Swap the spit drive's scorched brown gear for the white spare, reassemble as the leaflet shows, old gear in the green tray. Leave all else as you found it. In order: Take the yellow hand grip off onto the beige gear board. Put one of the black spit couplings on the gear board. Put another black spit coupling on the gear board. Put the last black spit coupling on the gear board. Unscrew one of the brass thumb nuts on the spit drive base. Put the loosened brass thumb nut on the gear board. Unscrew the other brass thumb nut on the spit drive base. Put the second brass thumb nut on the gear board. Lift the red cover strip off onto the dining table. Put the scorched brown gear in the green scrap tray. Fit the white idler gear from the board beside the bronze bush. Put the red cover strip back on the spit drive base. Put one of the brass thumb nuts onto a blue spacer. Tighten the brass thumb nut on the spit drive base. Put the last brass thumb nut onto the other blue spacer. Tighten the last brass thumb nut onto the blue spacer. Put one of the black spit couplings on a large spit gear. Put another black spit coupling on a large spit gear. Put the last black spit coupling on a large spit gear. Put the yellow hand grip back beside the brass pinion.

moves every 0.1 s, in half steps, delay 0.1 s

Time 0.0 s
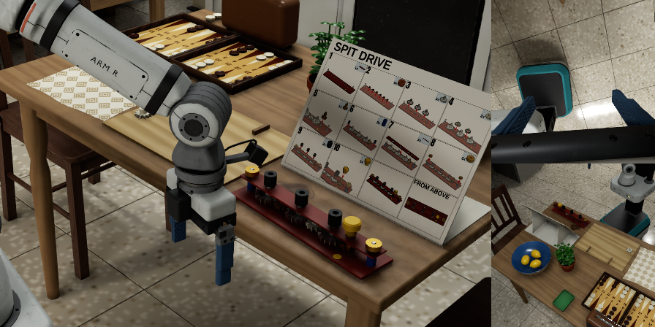C530 R490679487501600501556500417110e406584503

hold
B501500502
B502500508
B504500517
B507500530
R501500503 B510500541
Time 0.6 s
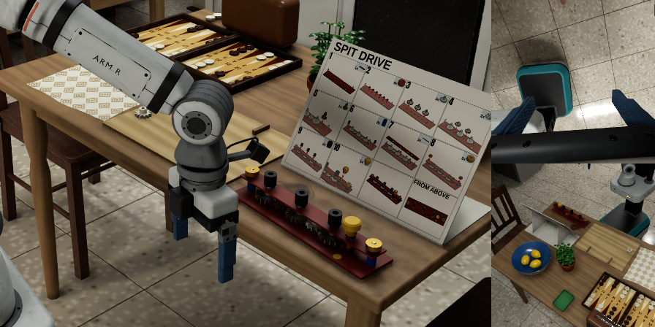C530 R491679490501600501558500419110e408584504

B512500552
B514501563
B517502574
B518501584
R500500500 B520502594
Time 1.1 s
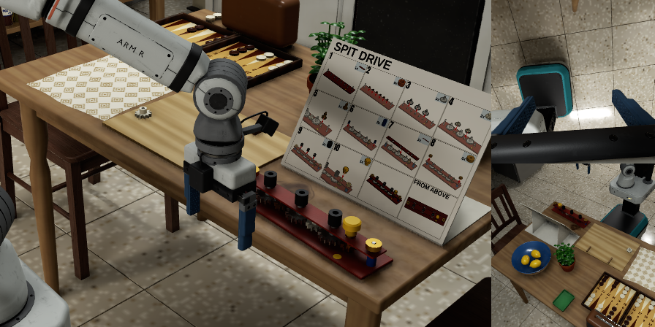C530 R496679509501600501568500427110e411584511

B522503602
B523503608
R501500498500498500500 B523503614
R499500497 B526507615
B526505613
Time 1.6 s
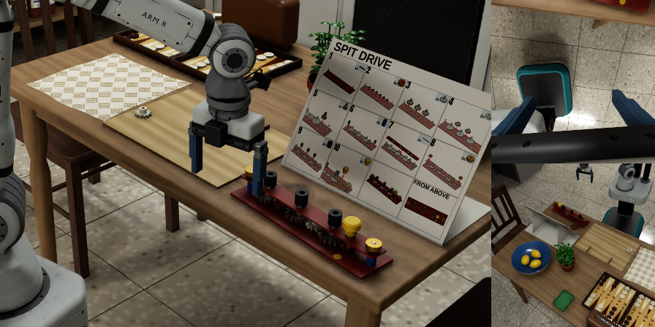C530 R496679553501600501588500452110e415584529

B523503611
B529510602
B526505592
B524502592
B524508585
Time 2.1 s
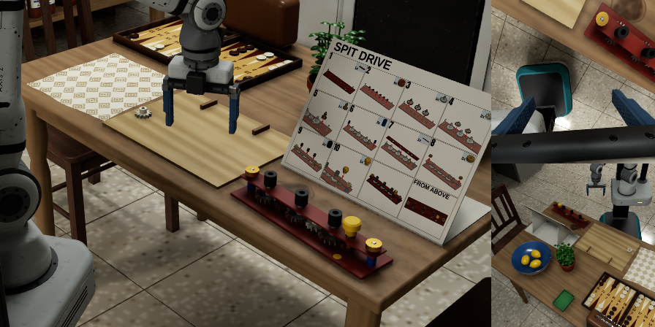C530 R485680591500600501598500482110e414584542

B521506584
B518505583
B520511568
R489500508 B518508562
B517508560
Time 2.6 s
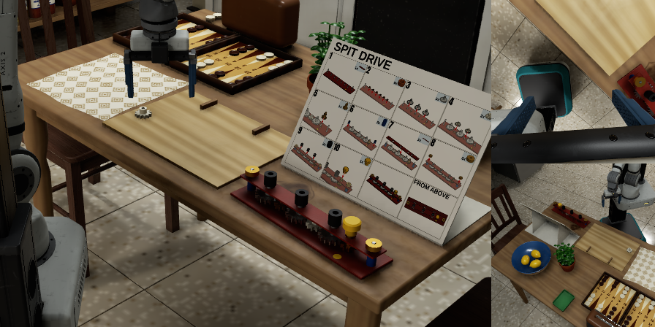C530 R462680624500600500599499510110e409584557

B517512549
B513509540
B511509536
R501500498500502500500 B508511528
B505510524
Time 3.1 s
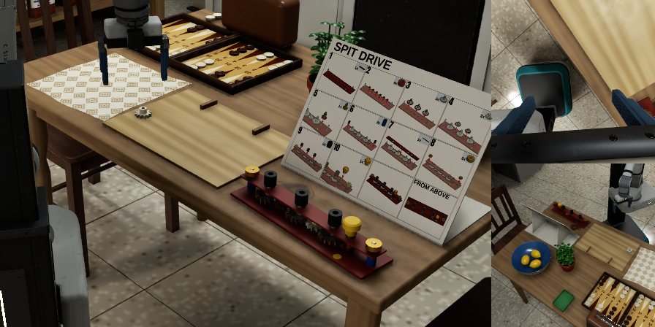C530 R447679639500600501597500525110e404584566

B502510517
R502498501 B501511509
B501511500
R504500497 B505511488
B510511474
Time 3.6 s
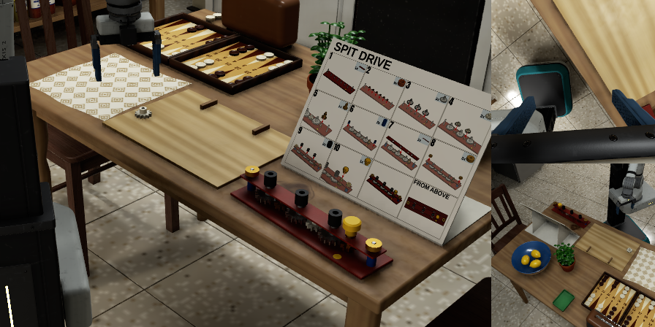C530 R444679643500600501596500528110e403584569

B514510457
B518510436
R501500498 B522508418
R503500499 B526507401
B529505388
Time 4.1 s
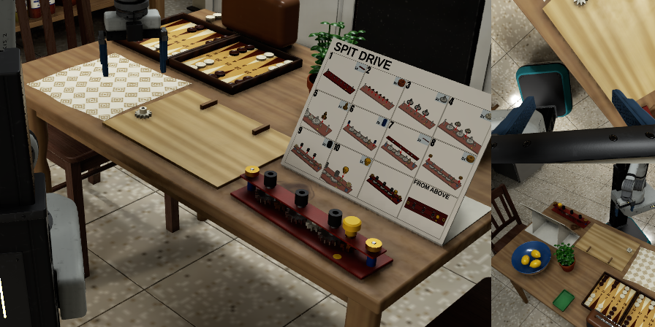C530 R450679649500600501598500519110e402584579

R503500499500502500500 B532503375
B535501364
B538499355
B540497349
B540496349
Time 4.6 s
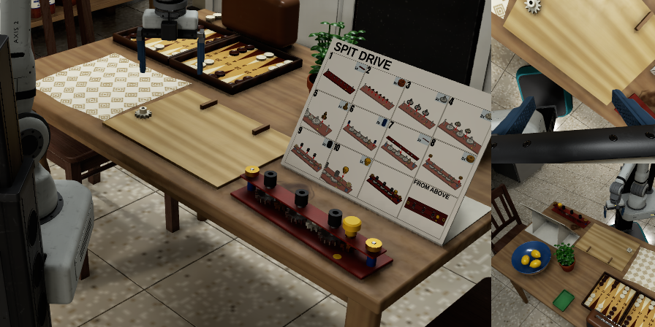C530 R472680650500600501600500492110e408584595

R499498497 B541493351
B542491356
B540491364
R495496497 B541488372
B542486386
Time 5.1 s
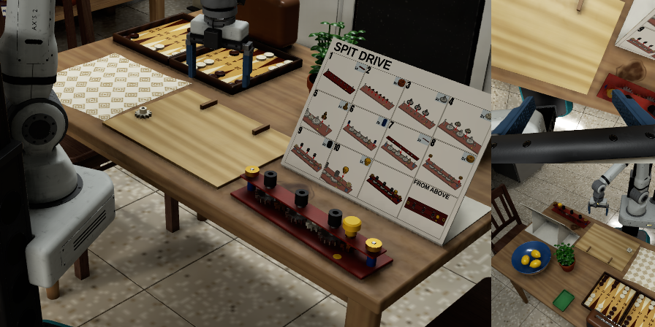C530 R495679639501600501592499460110e415584607

R507506504 B535492405
B531490417
R502500501 B529485440
R512508504 B521489453
R487492500501498498500 B518487464
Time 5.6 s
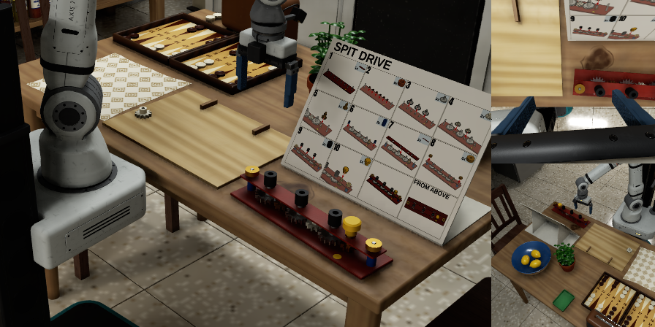C530 R516680623500600500574500432110e432584619

B515484479
R508506502 B510486485
R492496503 B506485491
hold
hold
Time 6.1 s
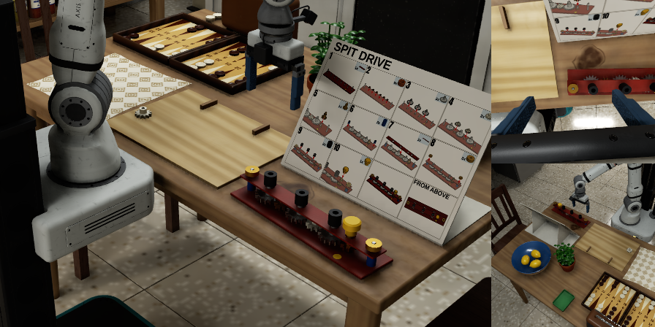C530 R520679622501600501571500429110e436584622

hold
hold
hold
hold
R515508472500528500460 B500500500
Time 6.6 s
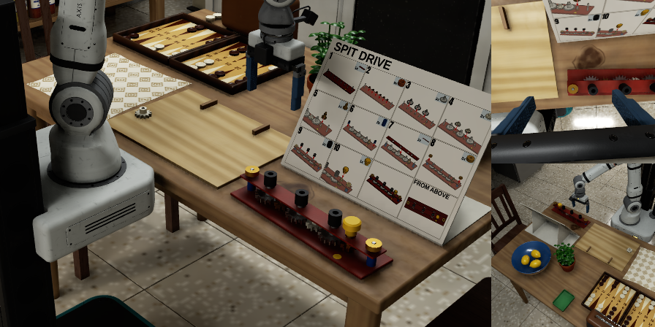C530 R520680622501600501571500429110e436584622

R531516442500558500460
R546526411500588500460
R551530398498604499460
R558532390497612501462
R559532387497614501500
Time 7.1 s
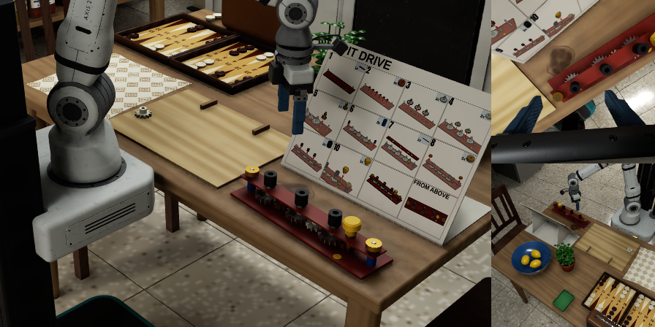C530 R530685604501600500513500401085e446585619

R559532387498614499500
R555534391498610499500
R546532413498588499500
R532528440498562499500
R516514470498532499500
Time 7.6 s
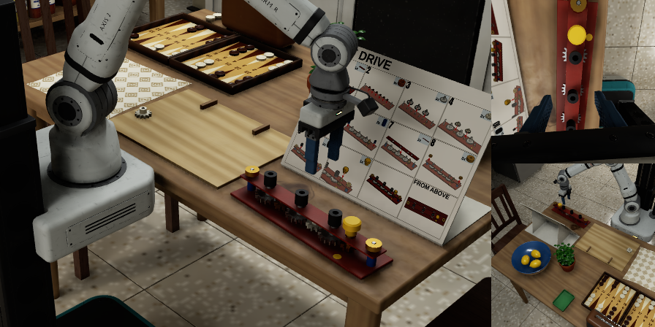C530 R544694577500600500428500431060e467594606

hold
hold
hold
R500500500500500500500
R504502497500500500488
R516516483
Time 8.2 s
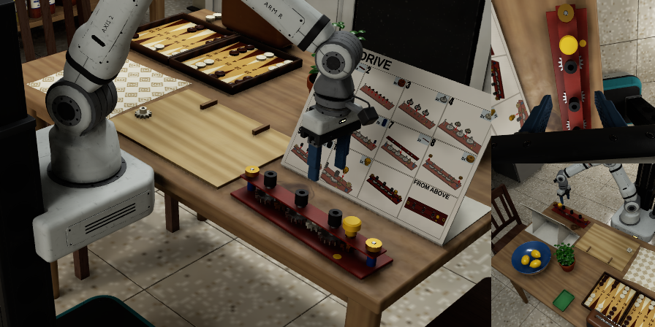C530 R545694576500600500424500434060e468595605

R528532467
R544552451
R552560444
R546556452
R531542467
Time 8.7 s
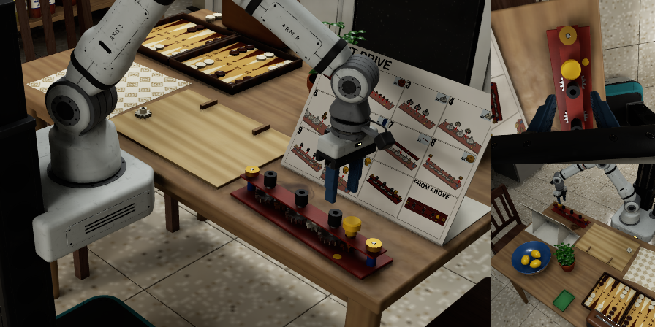C530 R553703567499600500425500434048e478602599

R515522485
hold
hold
hold
hold
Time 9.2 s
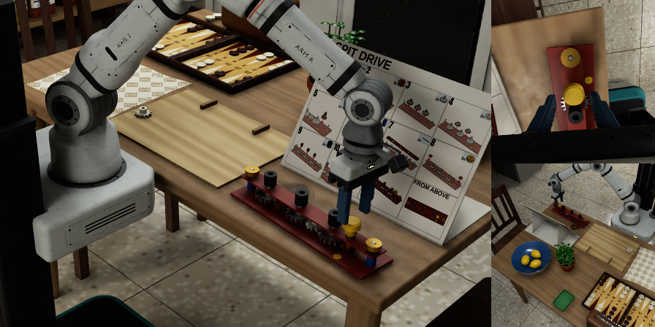C530 R557709563500600500425500434048e483607595

R498516499500500500497
R498532499500500500507
R498536499
R500528500
R500514500
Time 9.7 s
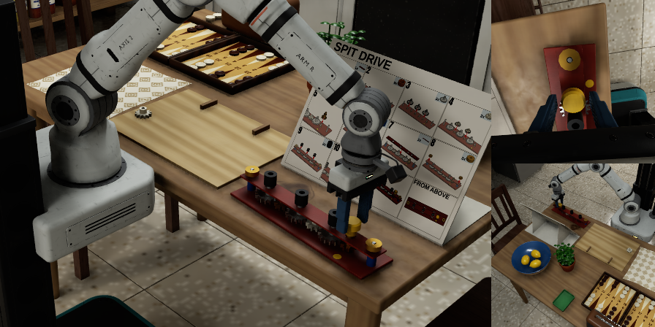C530 R557715562500600500425500434045e485609594

hold
hold
R500500500501500498478
hold
hold
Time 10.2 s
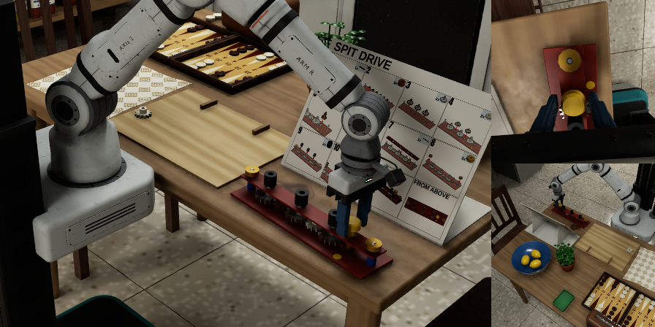C530 R557716562500600500425500434038e486609594

hold
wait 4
R500488500
R500478500
R500470500
R500470500
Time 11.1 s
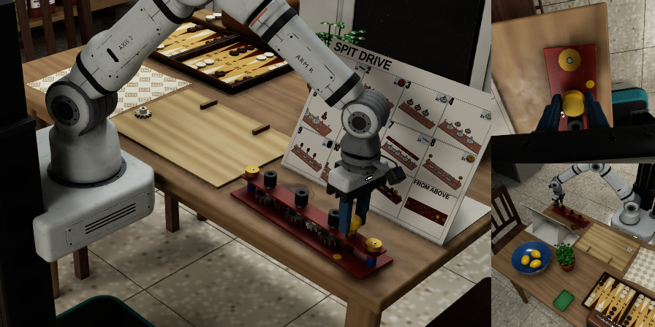C530 R557713562500600500425501434032e484608595

R500460500
R500450500
R500452500
R500462500
R500480500
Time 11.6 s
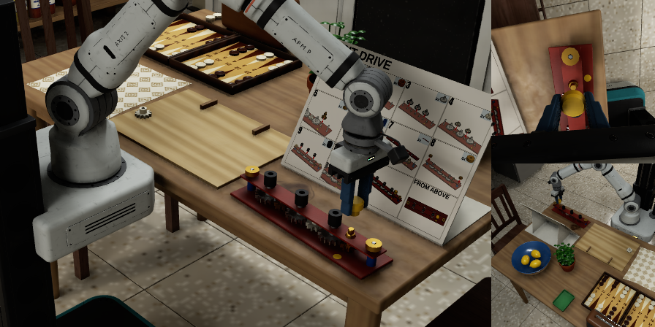C530 R557703562501600500425501434032e481604596

hold
hold
R485504528
R470510561
R454514596
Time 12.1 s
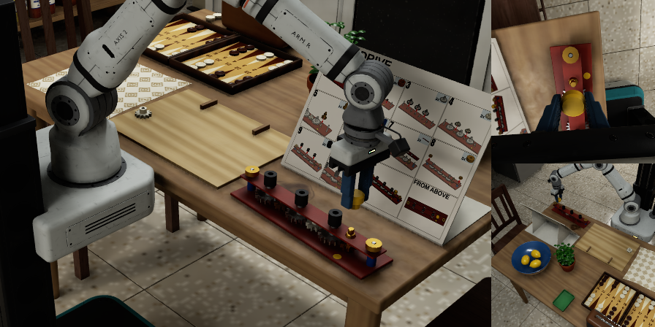C530 R555702566500600500424501434032e478602599

R447518614
R440520622
R439520624
R439520624
R439520624
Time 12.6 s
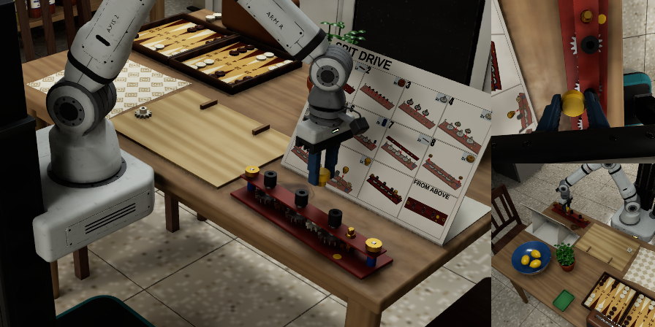C530 R541707595501600500424500434032e467593613

R439520624
R442520623
R442520623
R441520625
R439520624500500500500
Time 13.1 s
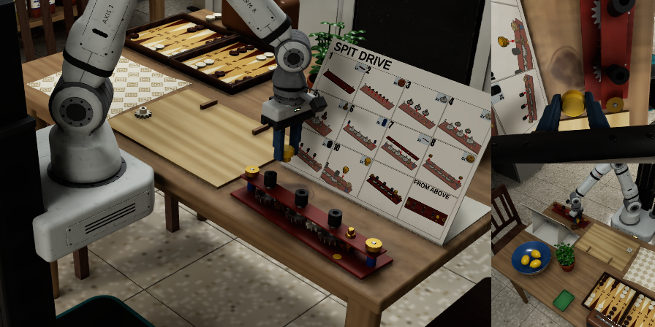C530 R527712624500600500424500435032e460590623

R439520624
R441522625
R441522625
R441524625
R444524620
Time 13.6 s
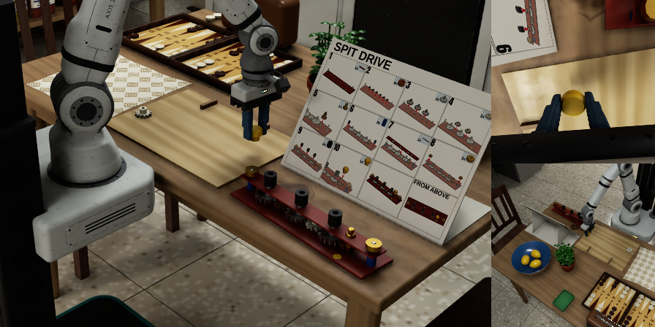C530 R510718658501600499424500435032e455589637

R453522598
R468520569
R485522537
R496522516
R501520503
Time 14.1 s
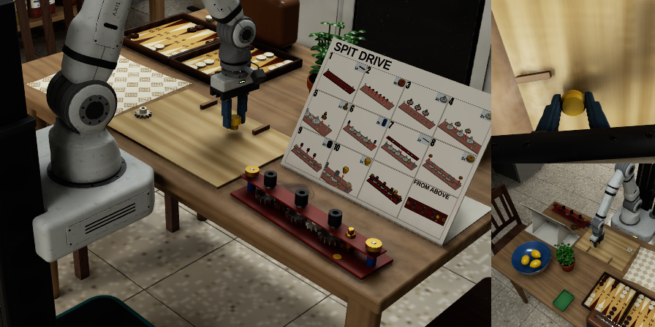C530 R501724676500600500424500435032e457591645

R500514500
R500508500
hold
hold
R500504500500500500514
R500504500500500500512
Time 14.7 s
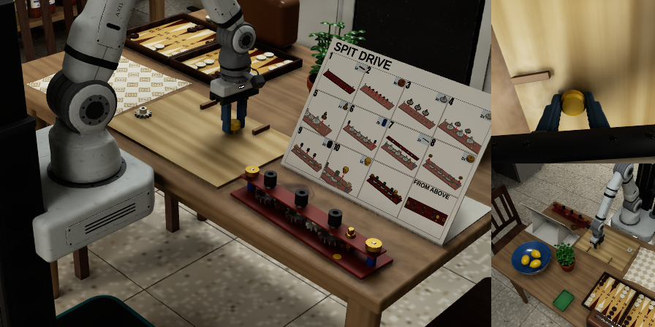C530 R501726677500600500424500435032e458592646

hold
hold
hold
hold
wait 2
R500474500
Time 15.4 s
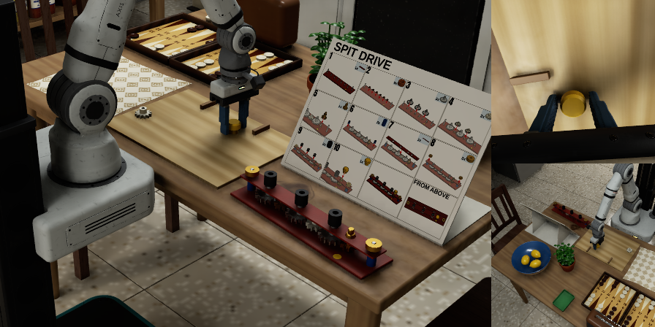C530 R501727677500600500424500435044e458592646

R504450493500500500496
R519442460
R536452422
R549466393
R554476379
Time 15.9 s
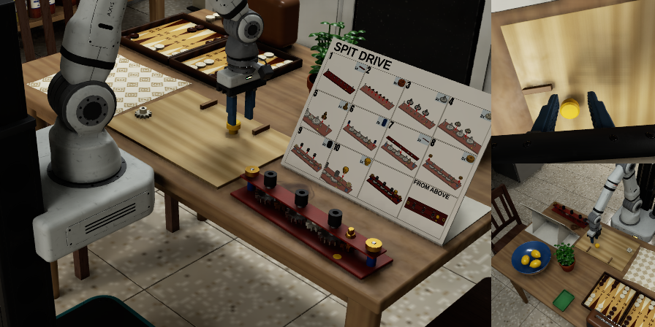C530 R507715663500600500424500435040e452588636

R557484374
R560488373
R558492372
R559494371
R559494371
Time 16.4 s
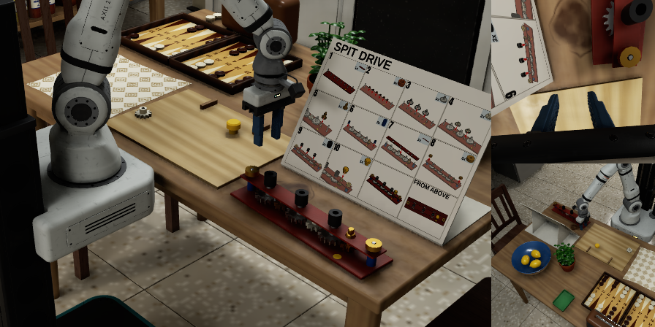C530 R522712631500600501424501435040e457588625

R558494372
R558494372
R558494372
R561494371
R561496371
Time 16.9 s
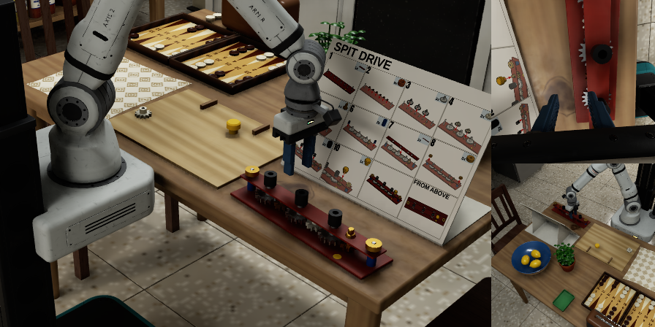C530 R535710602500600500424501435040e465592616

R558498372499500502500
R555498378
R546502400
R534506427
R520506463
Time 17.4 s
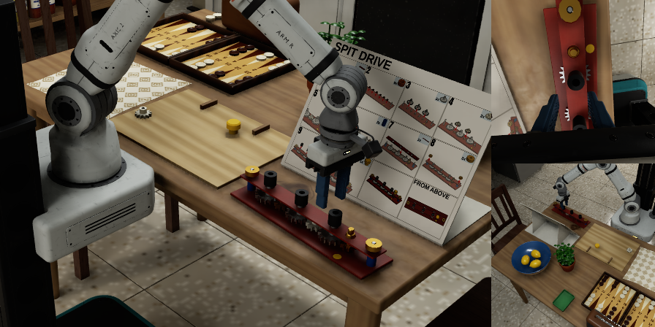C530 R549710573499600501424500434040e476600602

R507502486
hold
hold
R500516500498500499497
R500532500
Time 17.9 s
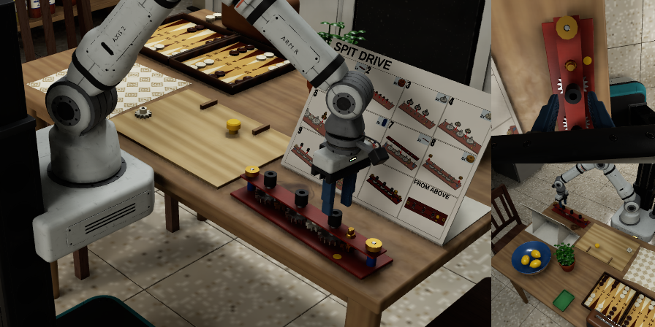C530 R550711570500600500424500434039e479602599

R500538500
R500530500
R499516502
hold
hold
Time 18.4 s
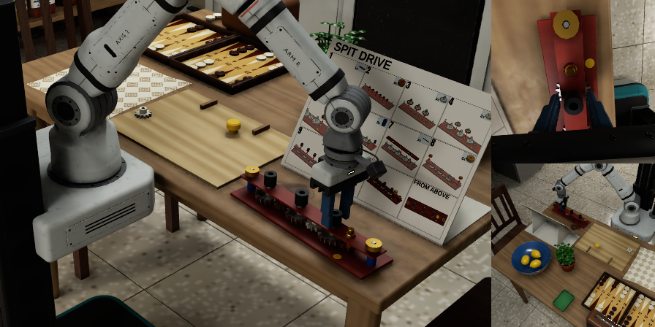C530 R550717570500600499424500434037e481604599

R500498500500500500478
hold
hold
hold
hold
hold
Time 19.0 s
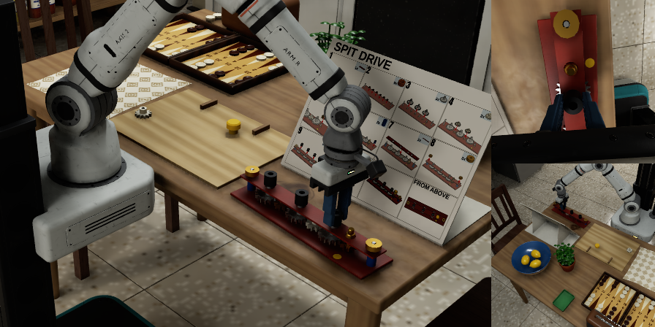C530 R550717570500600499424500434025e481604599

hold
hold
R500490500
R500480500
R501472498
R500470500
